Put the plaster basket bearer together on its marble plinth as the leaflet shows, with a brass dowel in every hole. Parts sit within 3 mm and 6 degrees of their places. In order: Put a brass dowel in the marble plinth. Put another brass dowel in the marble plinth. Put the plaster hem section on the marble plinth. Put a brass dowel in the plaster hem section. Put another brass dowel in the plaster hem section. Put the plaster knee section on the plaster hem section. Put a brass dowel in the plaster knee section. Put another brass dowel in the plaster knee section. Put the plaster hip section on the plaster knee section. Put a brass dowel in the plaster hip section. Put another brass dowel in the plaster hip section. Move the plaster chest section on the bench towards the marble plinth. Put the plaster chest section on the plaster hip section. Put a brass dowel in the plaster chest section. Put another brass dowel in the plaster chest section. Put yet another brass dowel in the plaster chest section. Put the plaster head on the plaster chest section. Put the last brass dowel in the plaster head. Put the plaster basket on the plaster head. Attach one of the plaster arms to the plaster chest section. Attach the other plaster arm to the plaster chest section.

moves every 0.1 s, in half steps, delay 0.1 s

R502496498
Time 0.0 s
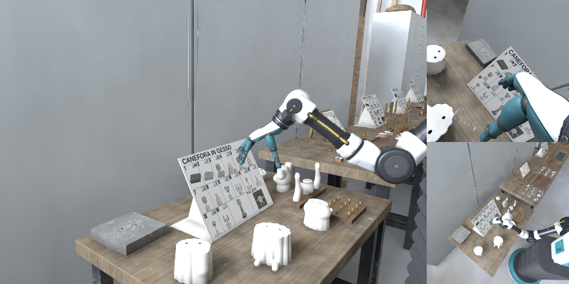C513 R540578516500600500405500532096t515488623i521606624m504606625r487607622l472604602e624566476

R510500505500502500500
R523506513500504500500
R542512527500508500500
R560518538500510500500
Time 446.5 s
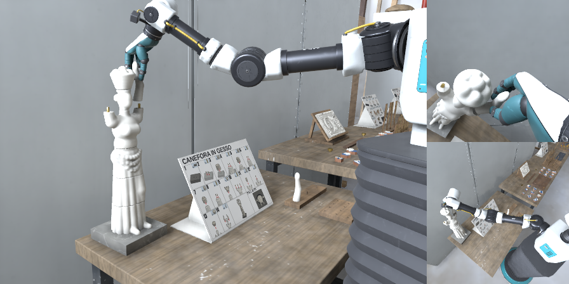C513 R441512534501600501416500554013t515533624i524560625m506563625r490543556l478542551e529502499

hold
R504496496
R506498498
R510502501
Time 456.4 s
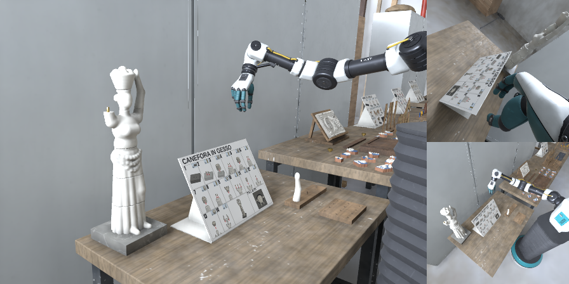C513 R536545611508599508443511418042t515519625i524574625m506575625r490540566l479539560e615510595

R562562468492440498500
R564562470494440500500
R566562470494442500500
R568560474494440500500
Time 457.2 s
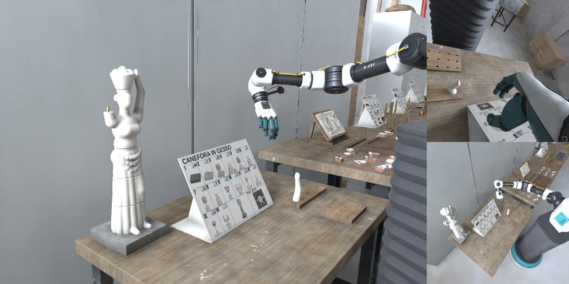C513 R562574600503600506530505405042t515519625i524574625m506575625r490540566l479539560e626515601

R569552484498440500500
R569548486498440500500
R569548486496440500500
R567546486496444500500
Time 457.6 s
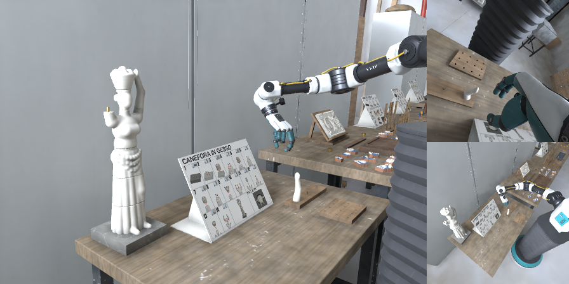C513 R574584598501600505564503423042t515519625i524574625m506575625r490540566l479539560e632516604

R561544486494450498500
R551540487494456498500
R535538488496470498500
R520534493498484500500
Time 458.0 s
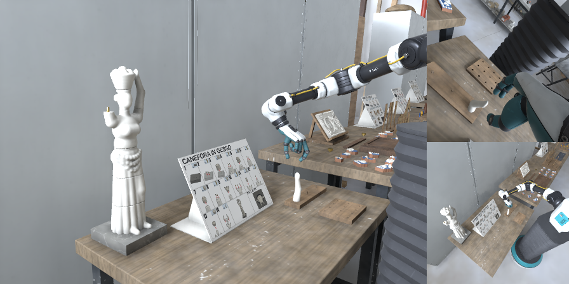C513 R587594595500600502588501453042t515519625i524574625m506575625r490540566l479539560e637518605

R508520494
R502506496500498500500
hold
R502496498
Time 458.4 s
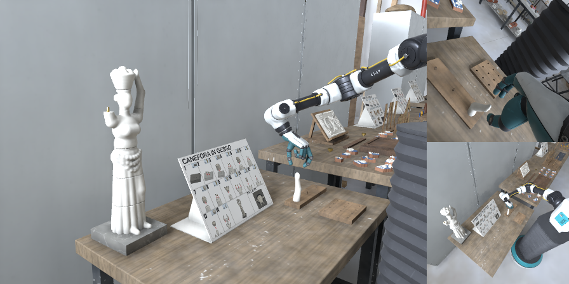C513 R590601594500600500593500463042t515519625i524574625m506575625r490540566l479539560e639523604

hold
hold
R504512500
R506528500
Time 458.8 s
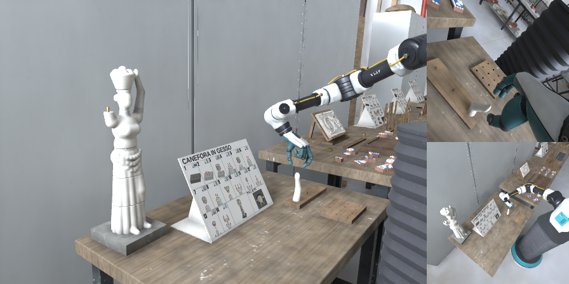C513 R590601594500600500593500463042t515519625i524574625m506575625r490540566l479539560e639523604

R506540500
R504546500502502500500
R504552498
R502552496
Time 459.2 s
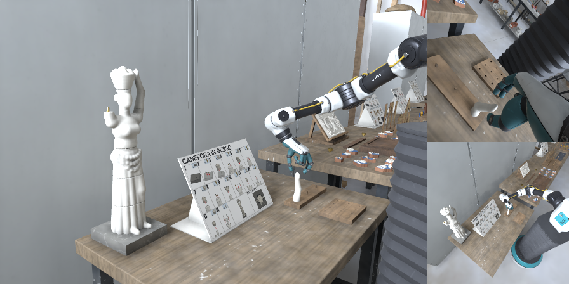C513 R591607595500600500593500463042t515519625i524574625m506575625r490540566l479539560e640532599

R500544496
R500532496
R502516498
R502504498
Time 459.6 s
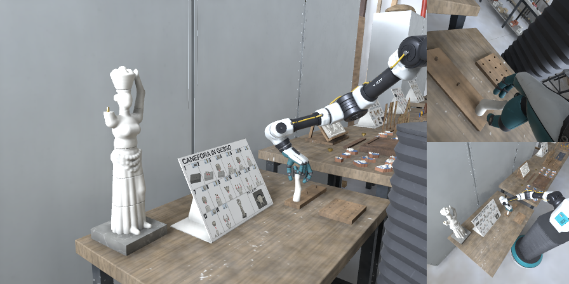C513 R591618595500600500592500462042t515519625i524574625m506575625r490540566l479539560e640542592

hold
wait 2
R500496498
R498496498
R498496498
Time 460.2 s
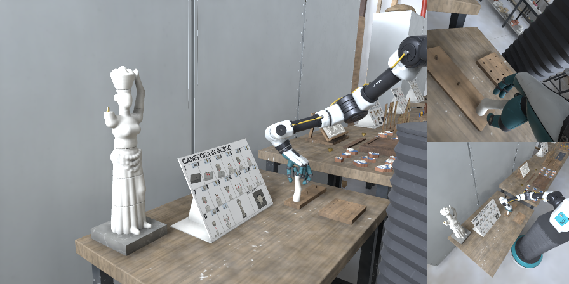C513 R591619595500600500593500462042t515519625i524574625m506575625r490540566l479539560e640542591

hold
hold
Rt500506499i500496500m500496500
hold
Rt500505500i500496500m500496500
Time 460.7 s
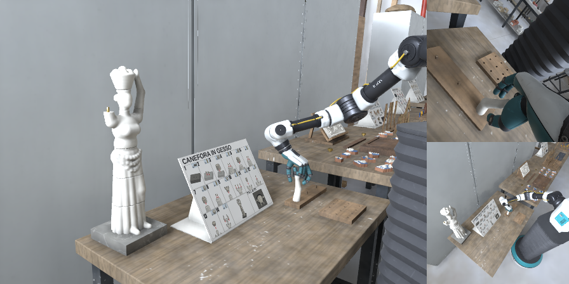C513 R591619595500600500593500462040t515519625i524574625m506575625r490540566l479539560e639542591

Rt500503500i500496500m500496500
Rt500503500i500496500m500496500
Rt500503500i500496500m500496500
Rt500503500i500496500m500496500
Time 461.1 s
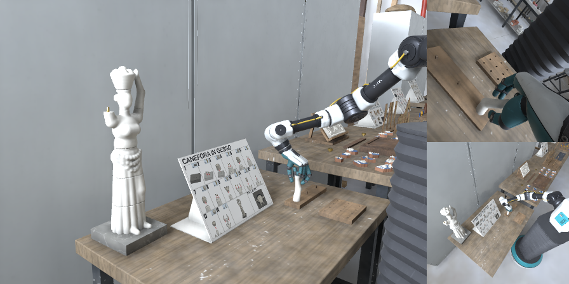C513 R591619595500600500593500462029t515525624i524568625m506569625r490540566l479539560e639542591

Rt500503500i500496500m500496500
Rt500503500i500496500m500496500
Rt500504500i500496500m500496500
Ri500496500m500496500
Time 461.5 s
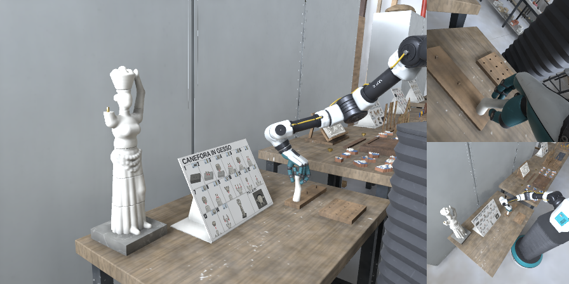C513 R591619595500600500593500462020t515529624i524563625m506564625r490540566l479539560e639542591

Rt500504500i500496500m500496500
Rt500502500i499499500m500499500
Rt501509498i499497499m500497499r500501498l500501498
Rt501515495i498494498m500494497r500500497l500500497
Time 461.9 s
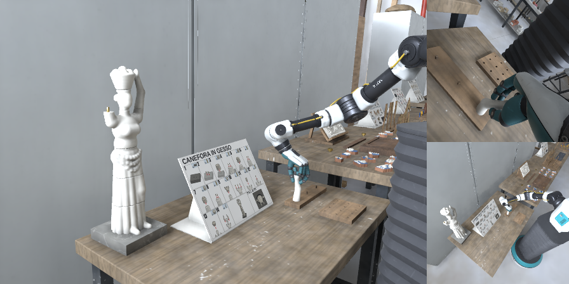C513 R591619595500600500593500462016t515530625i524561626m506561626r490540566l479539560e639542591

Rt501517494i499493497m500493496l501500497
Rt501517494i499491497m500491496r500500497l501500497
R500496498t501516495r500500497
Rl500500498
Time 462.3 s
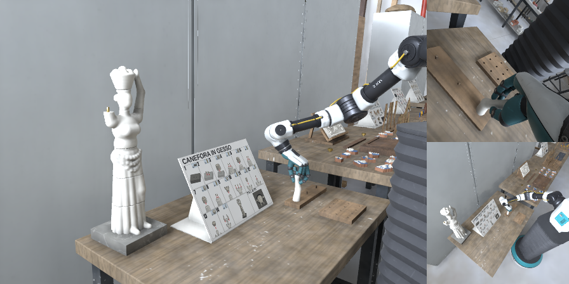C513 R591619595500600500593500462013t515533624i524561625m506562625r490540563l479539557e639542591

Rr500500497l500500498
hold
Rr500501497l500501498
hold
R500494498
R500480498r499501499l500501499
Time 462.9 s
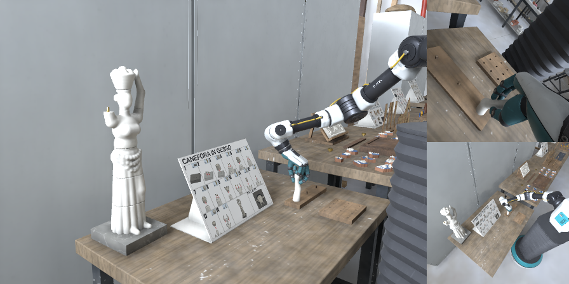C513 R591619595500600500593500462013t515533624i524560625m506561625r490541558l479540553e639542591

R502464498
R502454498
R502454496t502516495r500501499l500501499
R505464484500498498500
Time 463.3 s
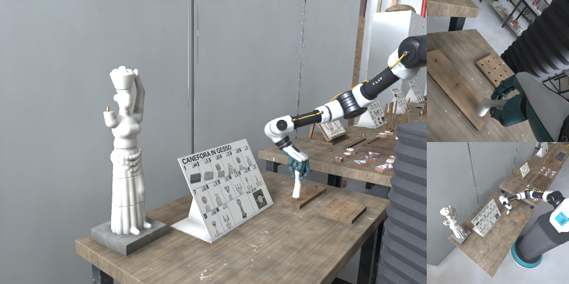C513 R591614595500600501593500462013t515533624i524560625m506561625r490541557l478541552e640538595

R510474469
R519480445
R526482427
R531484424
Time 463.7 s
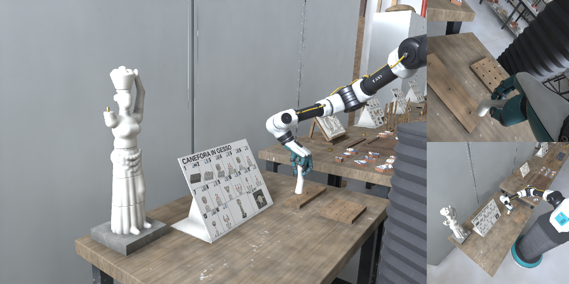C513 R593609589501600501593500463013t515533624i524560625m506561625r490542556l478542551e642533599

R526486433498502502500
R517488459
hold
hold
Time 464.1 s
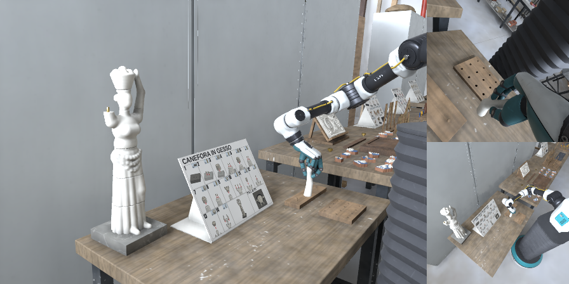C513 R598606576500600501593501462013t515533624i524560625m506561625r490542556l478542551e644530602

R500498498
hold
B501500501
B506502503
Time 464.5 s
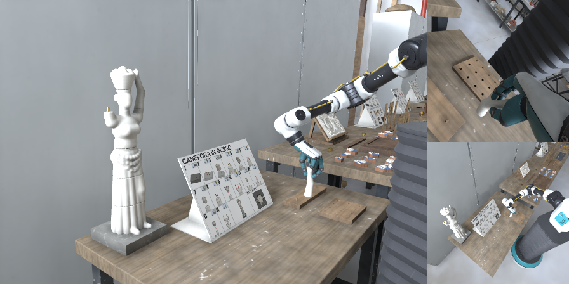C513 R598606576500600500593500462013t515533624i524560625m506561625r490542556l478542551e644530602

B513504507
B520506512
B526508515
B531509518
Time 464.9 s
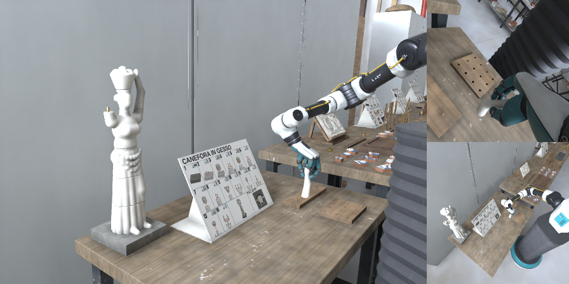C513 R593606571500600500593500464013t515533624i524560625m506561625r490542556l478542551e638530598

B536511522
B541513524
B545514526
B548515528
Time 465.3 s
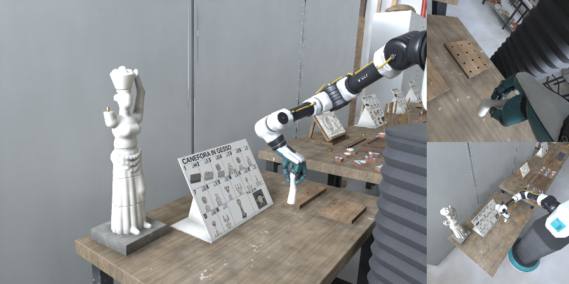C513 R575606555500600500595500470013t515533624i524560625m506561625r490542556l478542551e618530584

B550516530
B551516530
B551516530
B551516530
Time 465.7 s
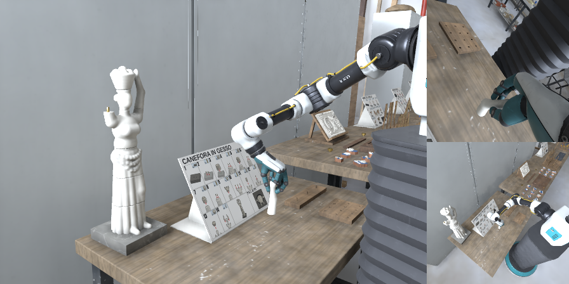C513 R552606530500600500598500479013t515533624i524560625m506561625r490542556l478542551e593530564

B549516530
B546515528
B544513526
B540512523
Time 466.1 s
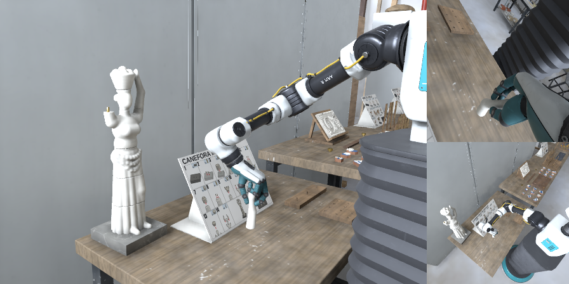C513 R531606503500600500599500488013t515533624i524560625m506561625r490542556l478542551e569530541

B534511520
B529509518
B524507515
B518505510
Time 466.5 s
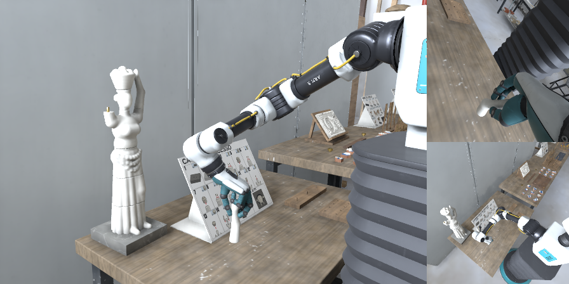C513 R518606483500600500600500494013t515533624i524560625m506561625r490542556l478542551e553530523

B511503506
hold
hold
hold
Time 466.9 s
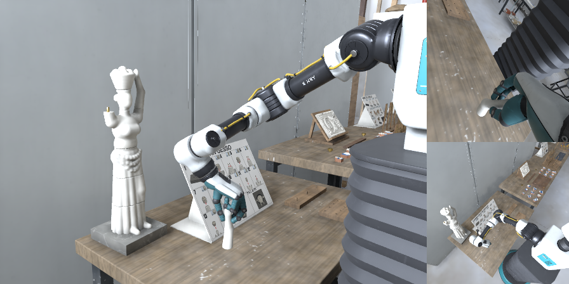C513 R513606476500600500600500496013t515533624i524560625m506561625r490542556l478542551e548529517

R484486495502512500500
R461476488504526502500
R437462482506540502500
R425452481506548502500
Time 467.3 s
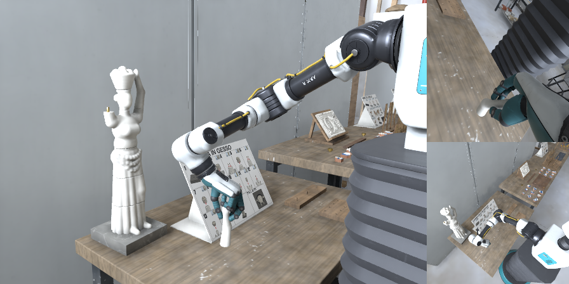C513 R511604476499600501599501488013t515533624i524560625m506561625r490542556l478542551e547529516

R417442483506554500500
R415434483506558500500
R415430483504560502500
R415428485504560502500
